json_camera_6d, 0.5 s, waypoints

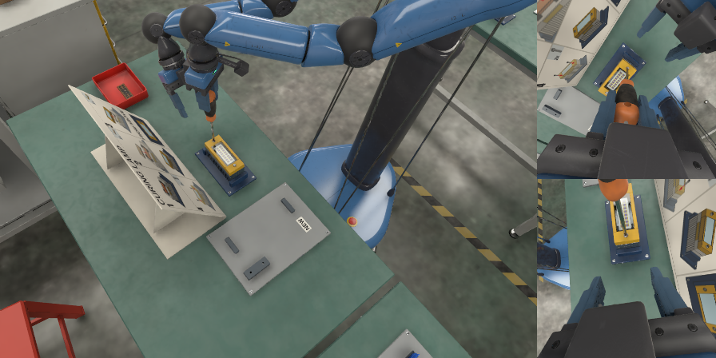R -209 -206 1095, 33 79 53, -76 55 -35, 68. L -149 -194 955, -5 49 87, 39 -79 47, 31. Base. Camera 1824, 5 -48 -88
{"right": {"position": [-0.209, -0.206, 1.095], "rotation": [0.559, 0.288, -0.777, -0.762, 0.547, -0.346], "gripper": 0.068}, "left": {"position": [-0.149, -0.194, 0.955], "rotation": [-0.919, -0.366, 0.149, 0.392, -0.793, 0.466], "gripper": 0.031}, "base": [0.000, 0.000, 0.000]}

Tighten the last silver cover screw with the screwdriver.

{"right": {"position": [-0.210, -0.205, 1.095], "rotation": [0.559, 0.290, -0.777, -0.763, 0.547, -0.345], "gripper": 0.068}, "left": {"position": [-0.149, -0.190, 0.959], "rotation": [-0.593, -0.721, 0.359, 0.804, -0.501, 0.322], "gripper": 0.000}, "base": [0.000, 0.000, 0.000]}
